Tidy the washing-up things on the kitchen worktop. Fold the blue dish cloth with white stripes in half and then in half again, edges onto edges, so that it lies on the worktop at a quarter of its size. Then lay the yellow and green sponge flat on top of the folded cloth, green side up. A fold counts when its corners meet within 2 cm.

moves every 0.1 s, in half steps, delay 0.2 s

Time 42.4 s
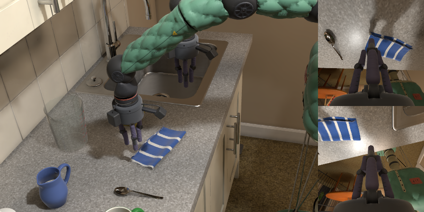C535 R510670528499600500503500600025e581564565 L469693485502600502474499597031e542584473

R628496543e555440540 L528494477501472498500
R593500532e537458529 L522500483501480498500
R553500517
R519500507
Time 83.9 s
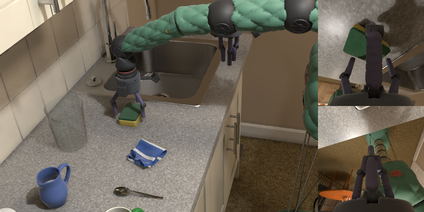C535 R546666552500600499503501600025e601543584 L463707543501600500431501573100e539613512

hold
hold
hold
hold
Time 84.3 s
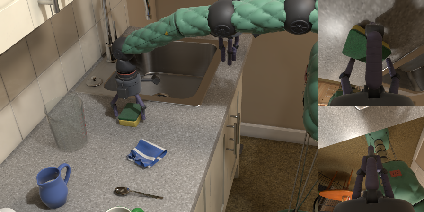C535 R546666552500600500503500600025e601543584 L463707543500600500431500573100e539614512

hold
hold
hold
hold
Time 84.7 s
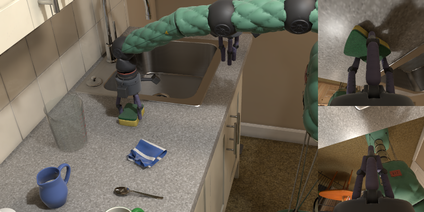C535 R546666552500600500503500600026e601543584 L463707543500600500431500573063e539613512

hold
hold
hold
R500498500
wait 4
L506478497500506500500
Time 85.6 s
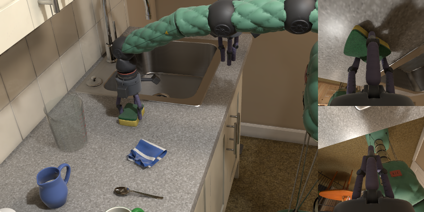C535 R546666552500600500503500600026e600543584 L463707543500600500431500573063e539613512

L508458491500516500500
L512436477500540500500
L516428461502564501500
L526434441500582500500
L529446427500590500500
